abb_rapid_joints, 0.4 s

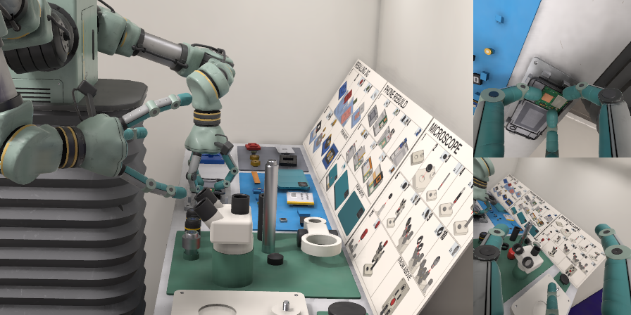R joints 11 121 -85 125 33 84 70, 284 -423 1029, 82 57 -7, 57 -82 3, 142, tips 0 -82 147, 71 41 147, -71 41 147. L joints 68 29 -89 127 -150 115 -61, 346 84 800, 0 0 -100, -51 -86 0, 36, tips 0 26 133, 22 -13 133, -23 -13 133. Torso joints 330. Base. Camera 348 -1605 1313, 4 97 -25, 100 -3 3
T_ROB_R: MoveAbsJ [11.5,121.2,-84.7,125.0,33.2,84.0,70.0], vmax, fine, tool0;
T_ROB_R: g_MoveTo 142.1;
T_ROB_R: Set_thumb [0.0,-81.8,146.7];
T_ROB_R: Set_index [70.7,40.7,146.7];
T_ROB_R: Set_middle [-70.7,40.7,146.7];
T_ROB_L: MoveAbsJ [68.0,28.6,-89.0,127.1,-149.8,115.0,-61.2], vmax, fine, tool0;
T_ROB_L: g_MoveTo 36.2;
T_ROB_L: Set_thumb [0.0,26.5,133.0];
T_ROB_L: Set_index [22.2,-13.2,132.8];
T_ROB_L: Set_middle [-22.6,-13.0,132.9];
Set_torso [330.4];
Set_base [0.0,0.0,0.0];

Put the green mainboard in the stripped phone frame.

T_ROB_R: MoveAbsJ [11.5,121.2,-84.7,125.1,33.2,83.9,69.9], vmax, fine, tool0;
T_ROB_L: MoveAbsJ [68.9,28.6,-88.3,127.6,-148.9,116.0,-61.4], vmax, fine, tool0;
T_ROB_L: g_MoveTo 34.4;
T_ROB_L: Set_thumb [0.0,23.3,131.4];
T_ROB_L: Set_index [22.2,-13.4,132.7];
T_ROB_L: Set_middle [-22.6,-13.2,132.8];
Set_base [0.0,0.1,0.0];
